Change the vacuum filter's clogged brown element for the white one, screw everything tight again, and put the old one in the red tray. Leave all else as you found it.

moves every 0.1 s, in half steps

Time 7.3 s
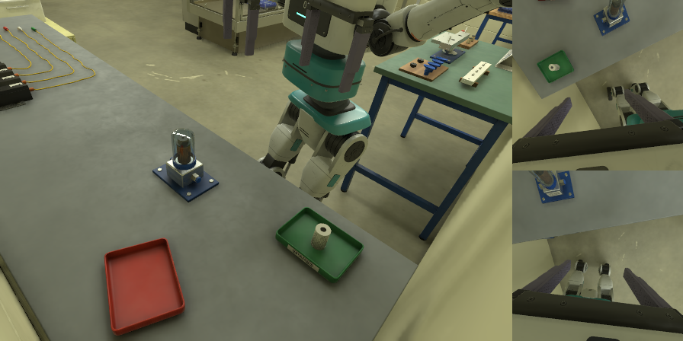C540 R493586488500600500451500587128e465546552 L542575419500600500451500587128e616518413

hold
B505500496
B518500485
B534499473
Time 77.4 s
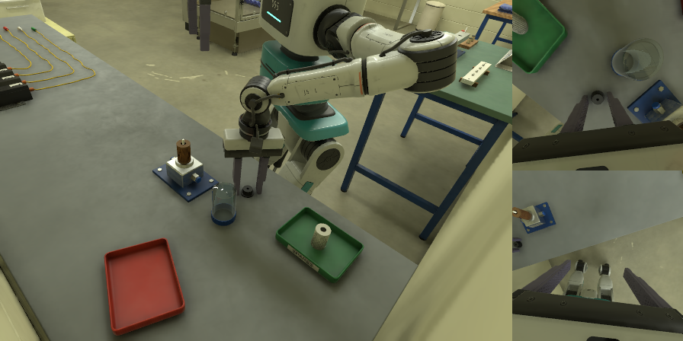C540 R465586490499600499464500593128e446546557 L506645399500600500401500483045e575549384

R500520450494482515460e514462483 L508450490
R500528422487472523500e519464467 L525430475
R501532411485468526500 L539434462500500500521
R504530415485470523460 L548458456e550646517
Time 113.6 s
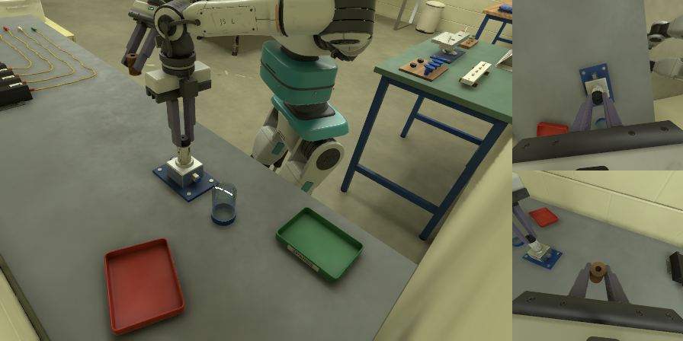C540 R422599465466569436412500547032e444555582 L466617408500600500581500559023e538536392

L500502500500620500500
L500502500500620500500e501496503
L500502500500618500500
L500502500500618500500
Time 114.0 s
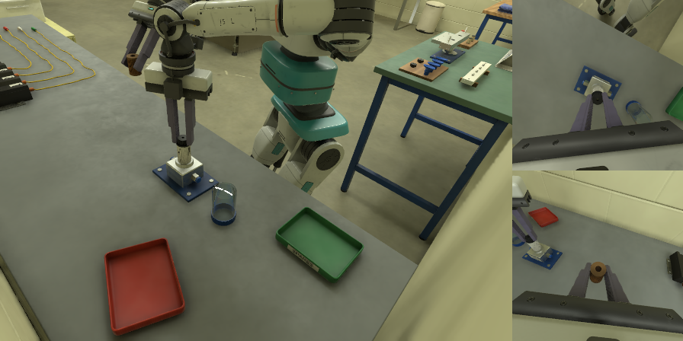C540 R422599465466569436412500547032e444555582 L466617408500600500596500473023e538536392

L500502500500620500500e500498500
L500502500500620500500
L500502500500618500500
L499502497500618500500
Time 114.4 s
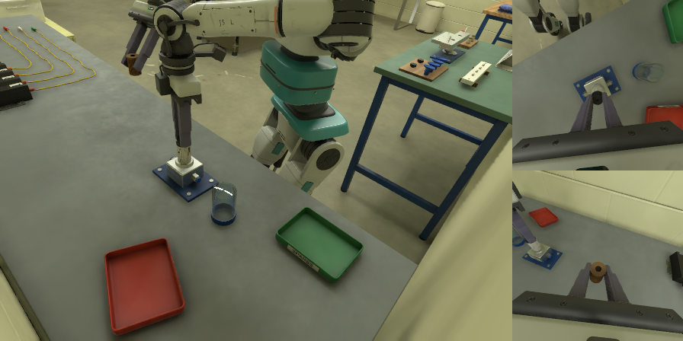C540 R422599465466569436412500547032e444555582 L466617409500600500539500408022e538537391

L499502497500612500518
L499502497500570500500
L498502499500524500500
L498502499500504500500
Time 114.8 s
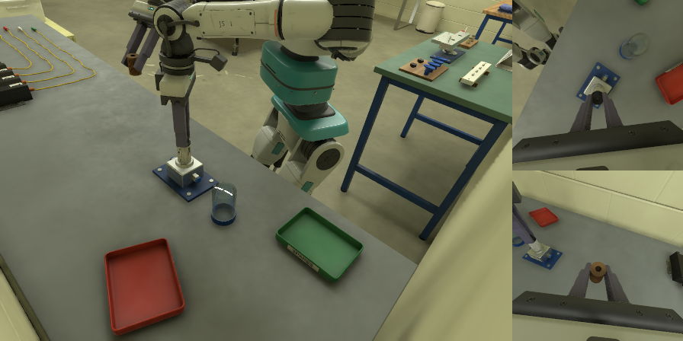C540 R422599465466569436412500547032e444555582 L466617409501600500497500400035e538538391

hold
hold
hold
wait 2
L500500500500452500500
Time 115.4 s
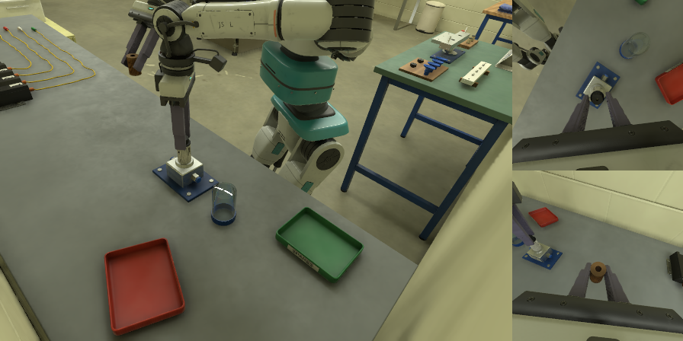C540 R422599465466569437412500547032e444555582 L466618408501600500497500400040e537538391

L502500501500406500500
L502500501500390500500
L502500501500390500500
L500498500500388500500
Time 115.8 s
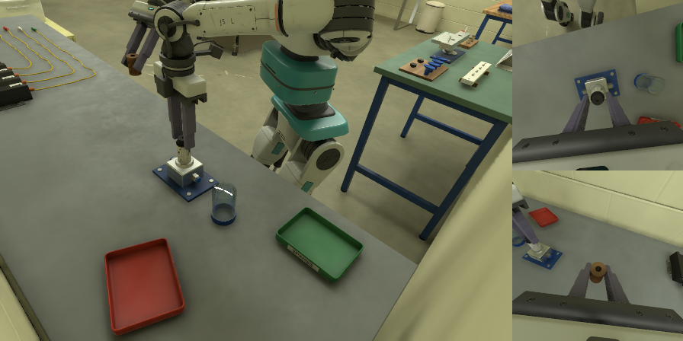C540 R422599465466569437412500547032e444555582 L466618409500600501574500433040e538535392

L500498500500388500500e503490504
L500500500500388500500
L500502500500390500500
L498500499500390500500
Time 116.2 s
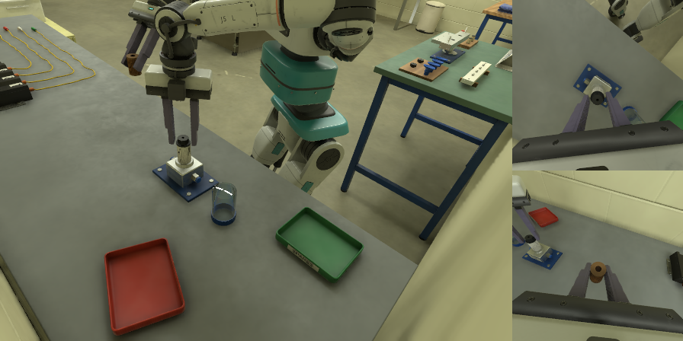C540 R422599464466569437412500547032e444555582 L466618408500600501599500511040e538532393

L500500500500388500500
L500500500498388499500
L500498500500388500500
L500498500500388500500
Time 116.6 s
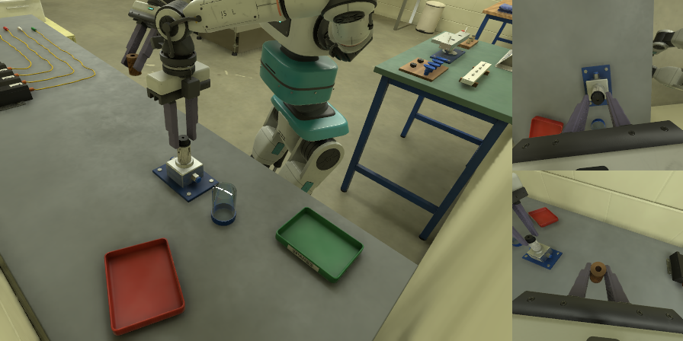C540 R422599465466569437412500547032e444555582 L466617408499600500557501582040e537528396

L501498498500390500500e497486510
L500498500500390500500e499498502
L500500500500388500500
L500502500500388500500e498500499
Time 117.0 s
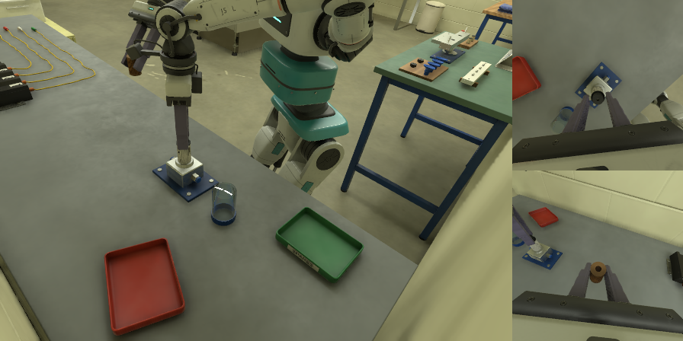C540 R422599464466569437412500547032e444555582 L466617408500600499477501597040e537525398

L500500500500388500500
L502500501502388501500e501504498
L499498502500390500500
L500500500500390500500e499506497
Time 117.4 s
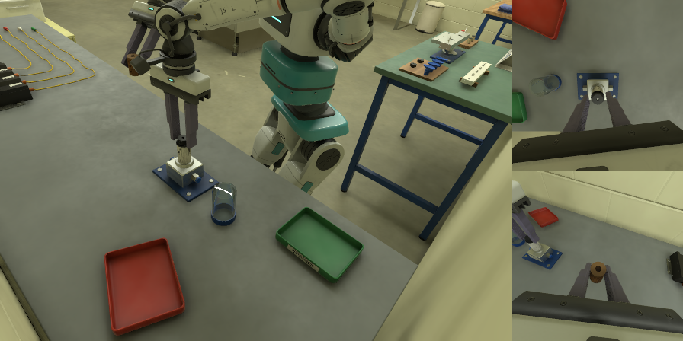C540 R422599464466569437412500547032e444555582 L466617409500600499412501548040e536525398

L498498499500396500472
L501502498502434501500
L500500500500476500500
hold
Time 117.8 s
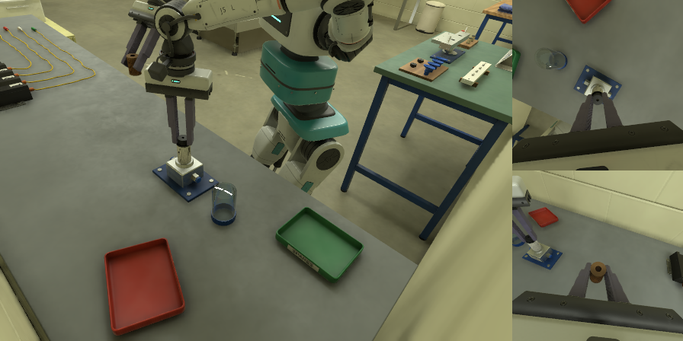C540 R422599464466569437412500547032e444555582 L466617409500600499400500510022e536525398

hold
hold
L500500500500546500500
L500502500500592500500
L500502500500610500500
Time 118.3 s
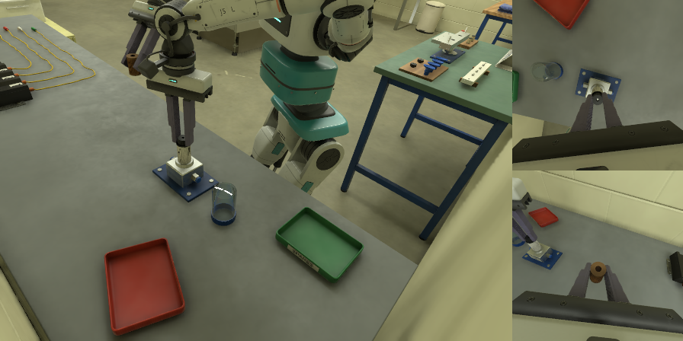C540 R422599465466569436412500547032e444555582 L466617409500600499409500542022e537527397

L502502501500610500500
L502502501500610500500
L502500501500610500500
L502500501500610500500
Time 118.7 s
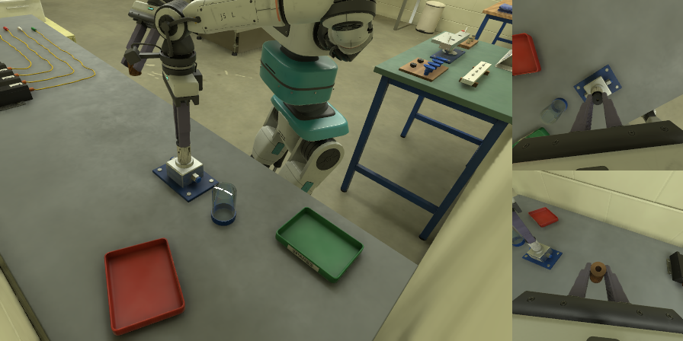C540 R422599465466569437412500547032e444555582 L466617409500600499470500596022e537531394

L502500501500610500500e502522488
L502500501500610500500
L500500500500610500500
L500502500500610500500
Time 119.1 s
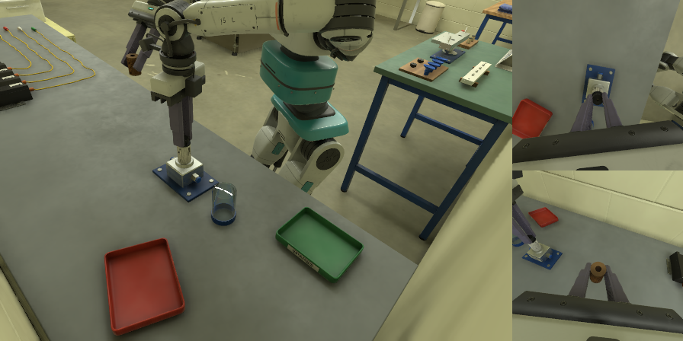C540 R422599464466569437412500547032e444554582 L466617409499600500551500586022e538535392

L500502500500610500500
L500502500500608500500e499500502
L500500500500608500500
L500500500500610500500
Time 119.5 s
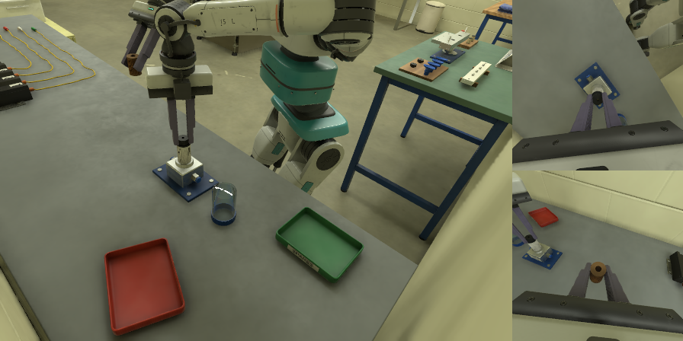C540 R422599465466569437412500547032e444555582 L466617409499600500598500522022e538536392

L500500500500610500500e499496502
L500500500500610500500
L500500500500604500500
L500500500500576500500e500498500
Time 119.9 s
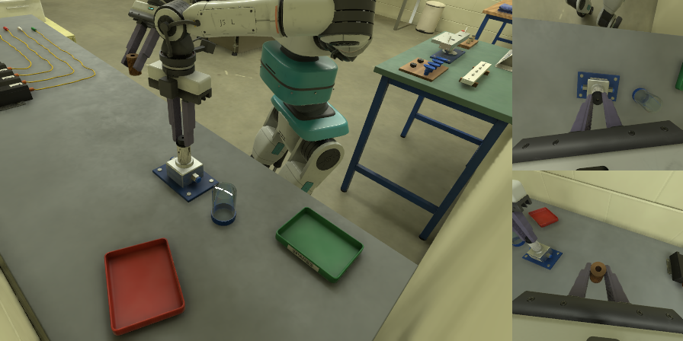C540 R422599465466569436412500547032e444555582 L466617409500600501583500444022e538536391

L500500500500546500500e500488504
L500502500500532500500
L500502500500530500500
L500502500500530500500
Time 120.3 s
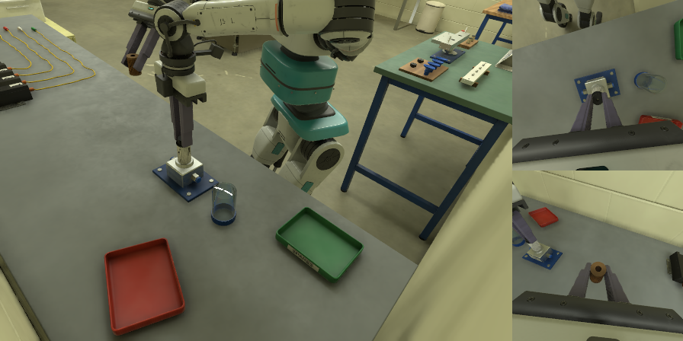C540 R422599464466569436412500547032e444555582 L466617409500600501562500422022e538535392

L500502500500530500500
L500502500500530500500
L500502500500528500500
L500500500500498500500
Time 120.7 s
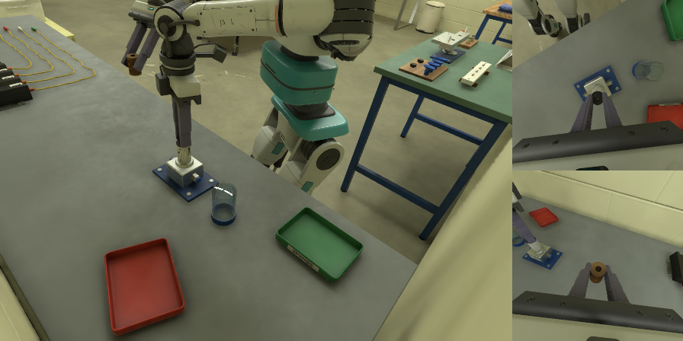C540 R422599465466569436412500547032e444555582 L466617409500600501544500410022e538536392

hold
hold
hold
hold
L500500500500512500500
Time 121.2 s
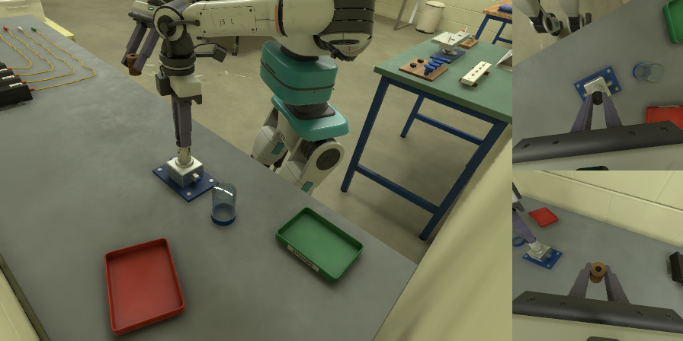C540 R422599465466569437412500547032e444555582 L466617409500600501549500413022e538536392

L500500500500526500500
L500500500500520500500
L500500500500508500500
hold
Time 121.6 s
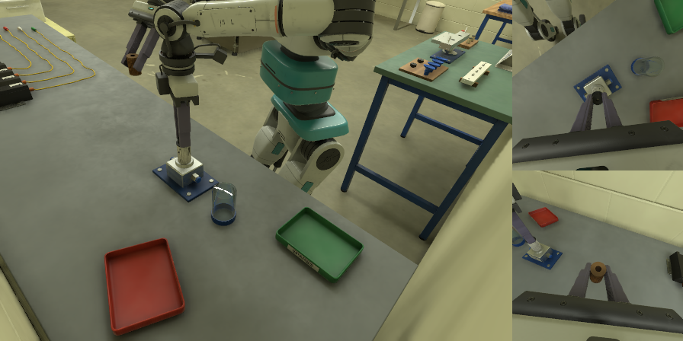C540 R422599465466569436412500547032e444555582 L466617409500600501539500408022e538536392

hold
L500500500500502500524
hold
hold
hold
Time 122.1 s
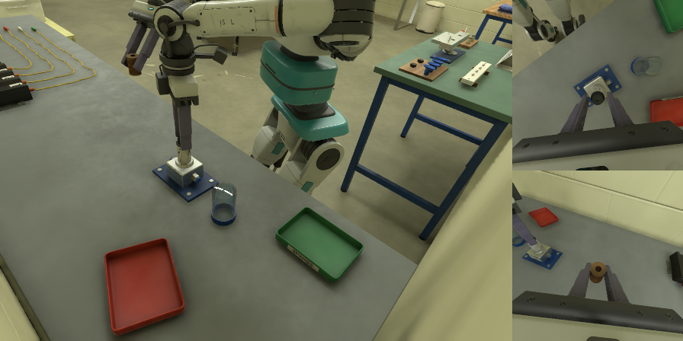C540 R422599465466569437412500547032e444555582 L466617409500600501538500407046e538536392

hold
hold
L499492502500498500500
L499478502500492500500
L502462497500470500500
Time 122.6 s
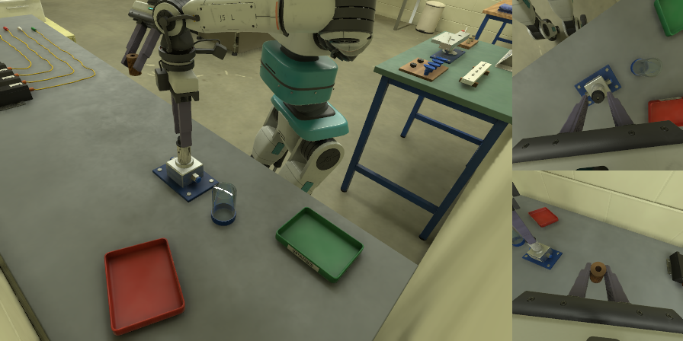C540 R422599465466569437412500547032e444555582 L466614409500600501543500410046e538535392

L506456490500436500500
L516464479500412500540
L526480469500404500540
L535496462500402500540
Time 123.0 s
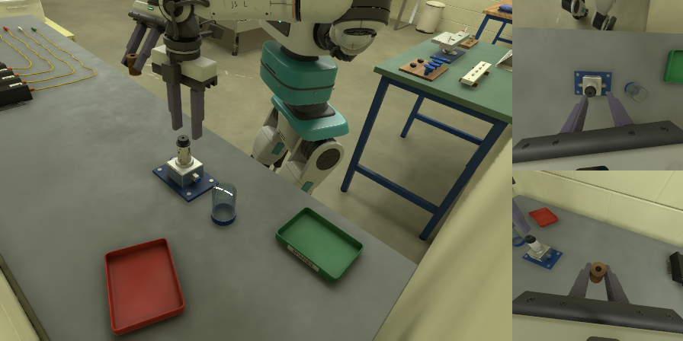C540 R422599465466569436412500547032e444555582 L470608403499600501589501454046e543531392

L541506454500402500540
L542512450501402498540
L543512451501402498525e542514487
L543512451499402497500
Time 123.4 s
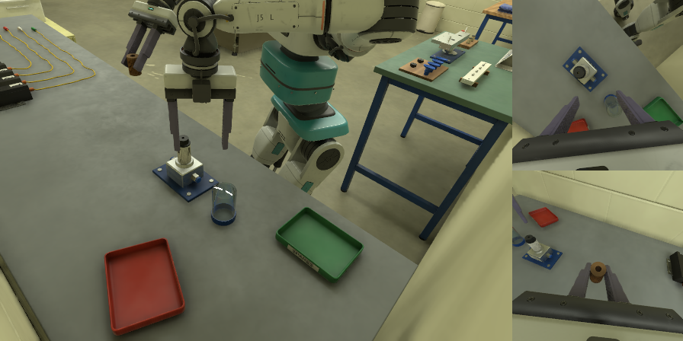C540 R422599465466569436412500547032e444555582 L480610393499600501596500527090e553533389

L544514449498402499500
L544514449498402499500
L545514447498402499500
L541516452501404498500
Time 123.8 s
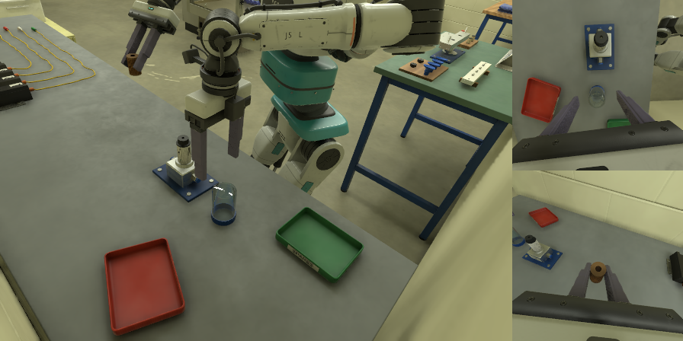C540 R422599465466569436412500547032e444555582 L489613382499600500553500585090e563536387

L531522465501406498500
L519524478498418499500e514514496
L508522490498442499500
L504516497500466500500
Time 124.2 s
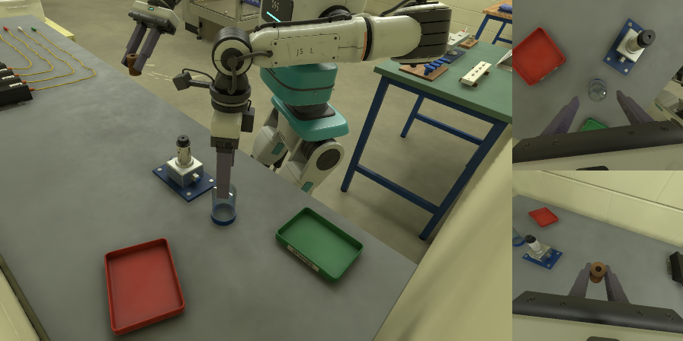C540 R422599465466569437412500547032e444555582 L493618378500600500502500600090e567539386

hold
L500502500500498500500
hold
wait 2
L500514500
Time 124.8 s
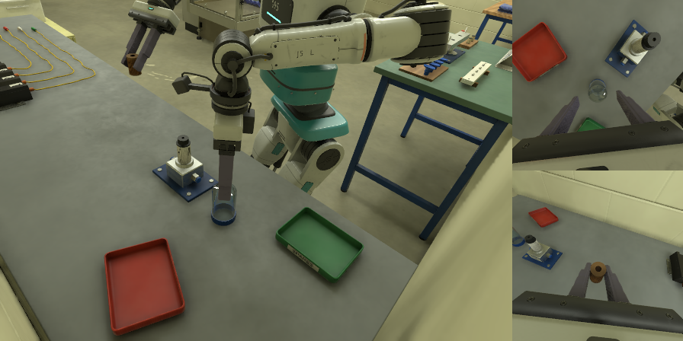C540 R422599464466569437412500547032e444555582 L493619378499600500499500600090e567539386

L500530500
L500546500
L497554501
L499562502
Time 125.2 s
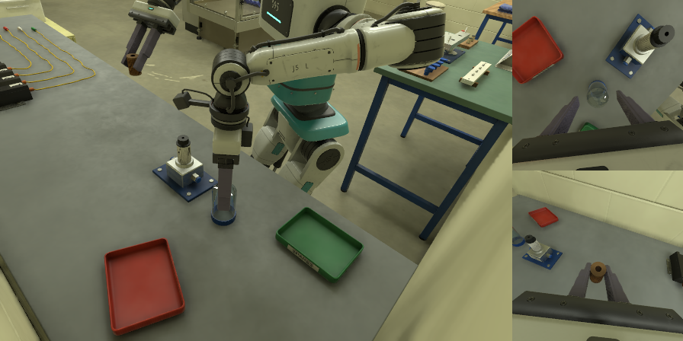C540 R422599465466569437412500547032e444555582 L493628378500600500499500600090e565541385

L502562501
L502552501
L499536502
L499518502
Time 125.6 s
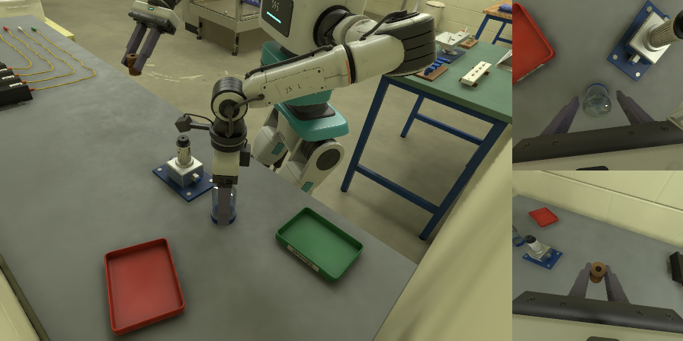C540 R422599464466569437412500547032e444555582 L493639378500600500499500600090e563544385

L500506500
hold
hold
hold
L500498500500500500460
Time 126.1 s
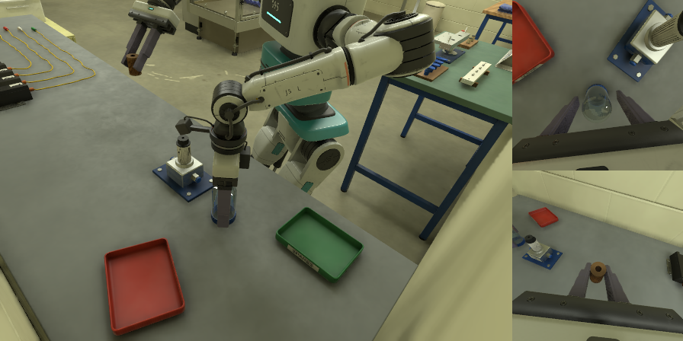C540 R422599464466569436412500547032e444555582 L493640378499600500499500600090e563544385

L500500500500500500460
L500500500500500500460
L500500500500500500460
L500500500500500500479
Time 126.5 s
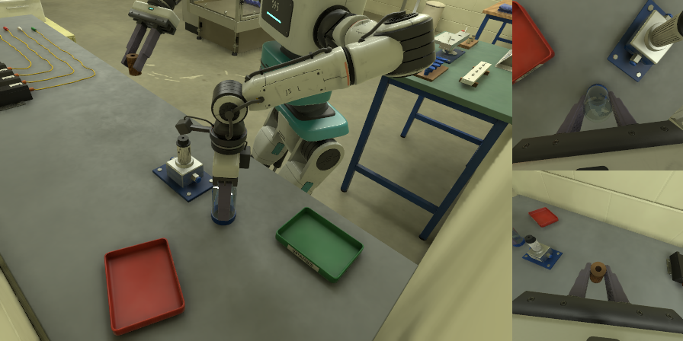C540 R422599465466569437412500547032e444555582 L493640378499600500499500600053e563544385

hold
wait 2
L500492500
L498476499
L499448497
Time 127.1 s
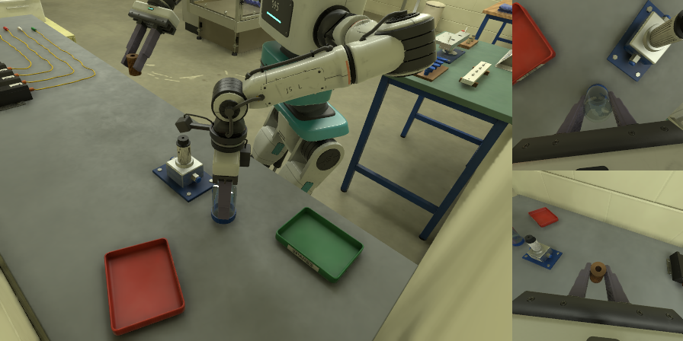C540 R422599464466569437412500547032e444555582 L493638378499600500499500600053e563543385

L497414496
L493398505501484498500
L484400516499456497500
L475418528499432497500
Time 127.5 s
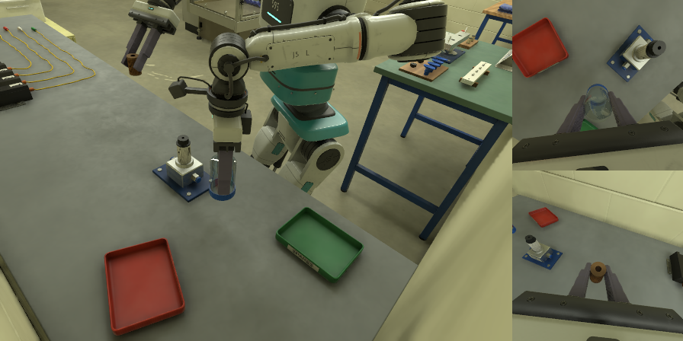C540 R422599464466569437412500547032e444555582 L491618379500600500484500599053e565537387

L468442537500412500500
L463462541500402500500
L461474545500398500500e462462520
L460480547502398501500
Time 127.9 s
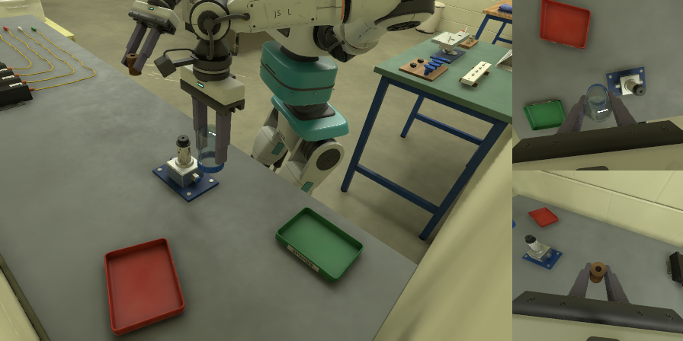C540 R422599465466569437412500547032e444555582 L484608388501600499423501564053e557527392

L458482547501398503500
L458480547502398501500
L460480547502398501500e462484520
L461480545499398502500e468504505
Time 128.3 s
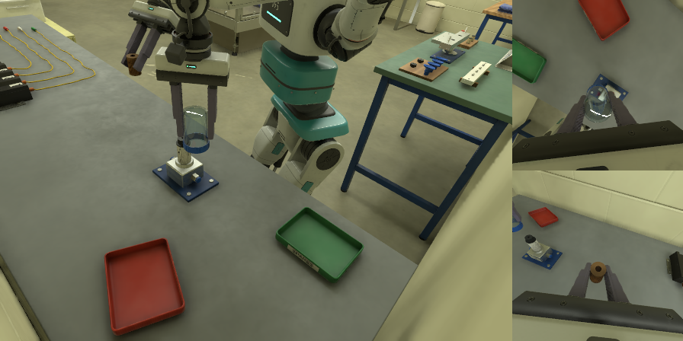C540 R422599465466569437412500547032e444555582 L474604398501600500400501493053e547520397

L462480543499398502500e468514500
L463490541500406500500e467506507
L471512536502422501500
L479534525502446501500
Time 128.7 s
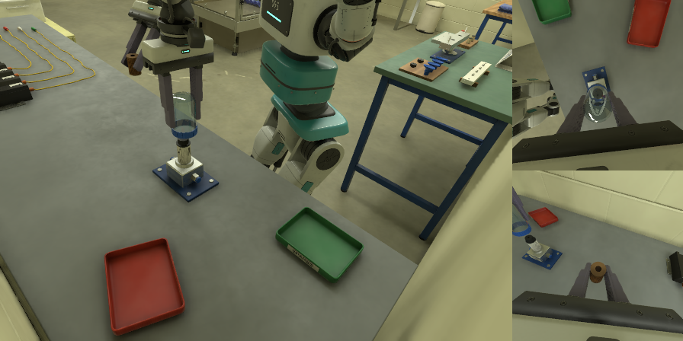C540 R422599465466569437412500547032e444554582 L467602407501600500428501431053e540521399

L492554510
L499564502499494502500
L503564499
L502556501
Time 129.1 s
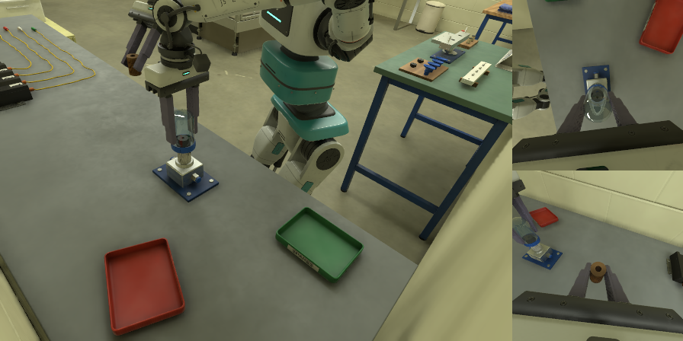C540 R422599464466569437412500547032e444554582 L466615409500600500436500423053e536524399

L502548501
L500532500
L501514498
hold
